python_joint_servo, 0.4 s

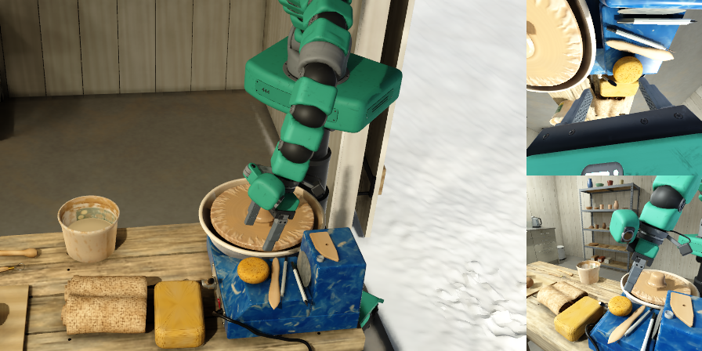R joints 3 17 -25 15 13 17 65, 660 234 207, 28 -16 -95, 52 85 0, 83. Torso joints 430. Camera 1834 923 1295, -71 -42 -57, -55 83 7
arm.servo_j([0.047, 0.301, -0.431, 0.258, 0.227, 0.305, 1.140])
arm.gripper.move(0.083)
torso.move(0.430)

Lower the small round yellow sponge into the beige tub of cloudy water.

arm.servo_j([0.071, 0.335, -0.441, 0.225, 0.148, 0.316, 1.232])
